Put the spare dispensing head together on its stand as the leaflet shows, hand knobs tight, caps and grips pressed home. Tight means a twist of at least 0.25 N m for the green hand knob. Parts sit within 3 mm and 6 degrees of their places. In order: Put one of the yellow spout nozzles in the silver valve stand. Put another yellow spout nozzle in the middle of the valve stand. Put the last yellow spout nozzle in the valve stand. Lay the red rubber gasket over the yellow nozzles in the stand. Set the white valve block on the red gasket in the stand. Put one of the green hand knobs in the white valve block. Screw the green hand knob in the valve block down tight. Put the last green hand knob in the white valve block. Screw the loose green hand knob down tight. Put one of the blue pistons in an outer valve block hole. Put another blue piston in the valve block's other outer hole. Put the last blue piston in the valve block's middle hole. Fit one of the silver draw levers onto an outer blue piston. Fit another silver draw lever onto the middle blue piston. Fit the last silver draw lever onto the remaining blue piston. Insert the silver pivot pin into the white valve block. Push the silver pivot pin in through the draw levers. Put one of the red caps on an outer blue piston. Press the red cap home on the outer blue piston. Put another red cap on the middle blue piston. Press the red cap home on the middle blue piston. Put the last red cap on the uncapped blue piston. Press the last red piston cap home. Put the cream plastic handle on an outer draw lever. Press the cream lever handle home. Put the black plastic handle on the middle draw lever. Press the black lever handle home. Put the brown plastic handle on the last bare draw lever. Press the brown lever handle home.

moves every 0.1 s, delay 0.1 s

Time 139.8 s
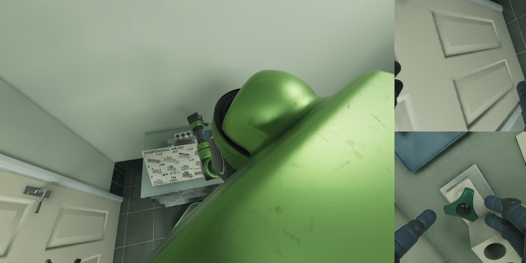C554 R500715407501600500478501402055t500464645i512535647m488536647e519651307 L358698210434571527565571473126t500575645i512426647m488426647e469653197 E448555

R501510499
R500510499
R500509499
hold
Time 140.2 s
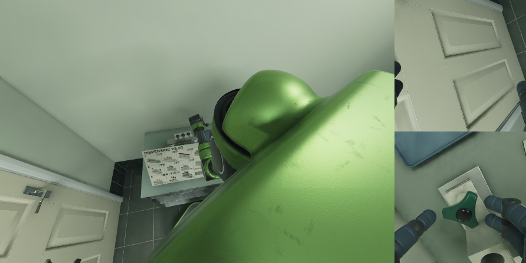C554 R500719407501600500484500401055t500464645i512535647m488536647e519651307 L358698210434571527565571473126t500575645i512426647m488426647e469653197 E448555

hold
hold
R501500499t500504500i500496500m500496500
Rt500505500i500495500m500495500
Ri500495500m500495500
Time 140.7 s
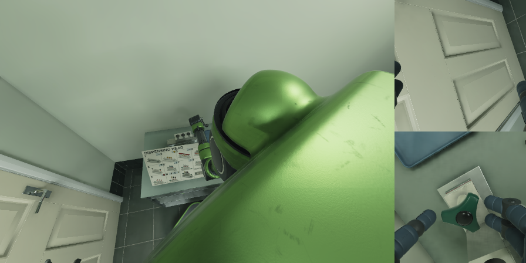C554 R500720407500600500484501401052t500465645i512534647m488534647e519651307 L358698210434571527565571473126t500575645i512426647m488426647e469653197 E448555

Rt500505500i500495500m500495500
Rt500504500i500494500m500495500
Rt500505500i500494500m500495500
Rt500504500i500494500m500495500
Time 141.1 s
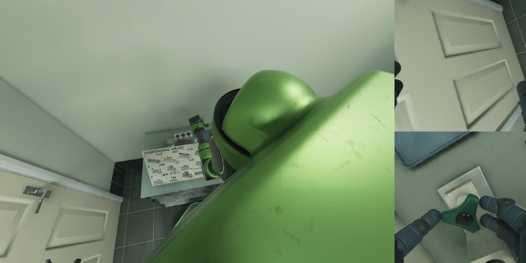C554 R500720407500600500484501401041t500470645i512528647m488529647e519651307 L358698210434571527565571473126t500575645i512426647m488426647e469653197 E448555

Rt500504499i500496499m500497499
Rt500514496i500489497m500489497
Rt500523491i500481493m500482494
Rt500526490i500479493m500480494
Rt500526490i500479493m500479494
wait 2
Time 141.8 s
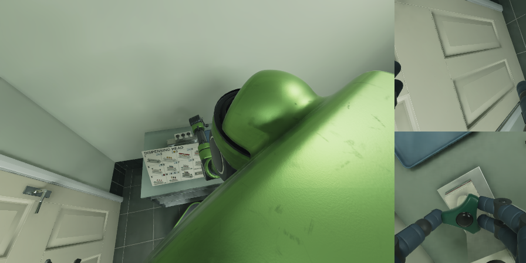C554 R500720407500600500484500401036t500473644i512526647m488526646e519651307 L358698210434571527565571473126t500575645i512426647m488426647e469653197 E448555

hold
R500498499500502500500
R500498499500506500500
R501498499500512500500
R501498499501518500500
R501498499501523500500
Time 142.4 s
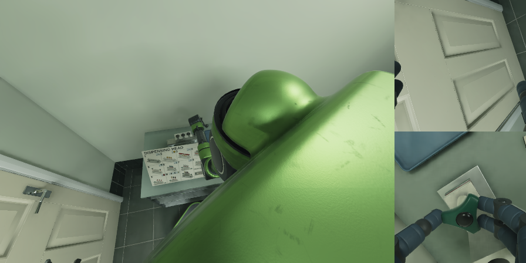C554 R500720407500600500473500404036t500473644i512526647m488526646e518651308 L358698210434571527565571473126t500575645i512426647m488426647e469653197 E448555

R501498499501525500500
R501498499500525500500
R501498499500525499500
R501498499500525499500
